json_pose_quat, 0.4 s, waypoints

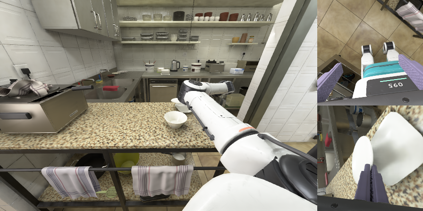R 468 -701 87, 82 2 -57, -57 -2 -82, 2. L 271 71 341, 0 0 -100, 0 -100 0, 128. Camera 134 -65 409, 62 -63 -46, -71 -70 0
{"right": {"position": [0.468, -0.701, 0.087], "rotation": [0.332, -0.636, 0.617, -0.324], "gripper": 0.002}, "left": {"position": [0.271, 0.071, 0.341], "rotation": [0.001, 1.000, 0.000, 0.000], "gripper": 0.128}}

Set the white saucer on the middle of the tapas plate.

{"right": {"position": [0.425, -0.742, 0.059], "rotation": [0.330, -0.625, 0.624, -0.333], "gripper": 0.000}}
